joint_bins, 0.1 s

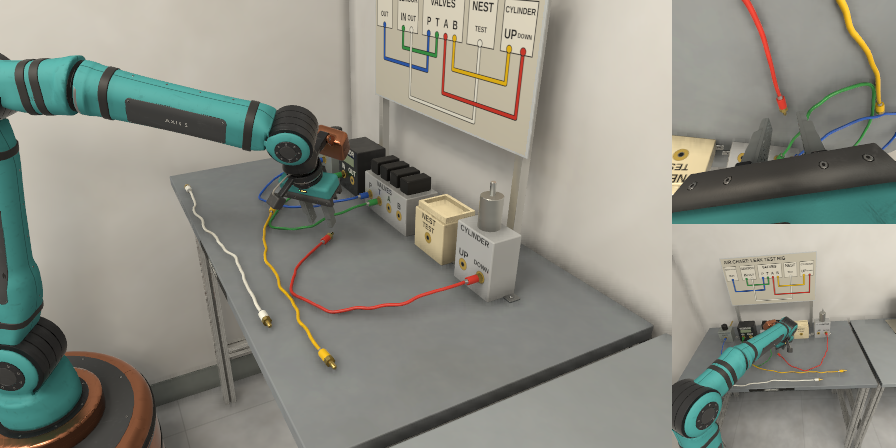R joints 27 5 100 24 67 -71, 697 -236 64, 31 25 -91, -59 81 2, 36. Camera 309 -1165 558, 37 81 -45, 90 -43 -4

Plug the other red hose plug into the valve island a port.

127 129 132 129 121 126 82
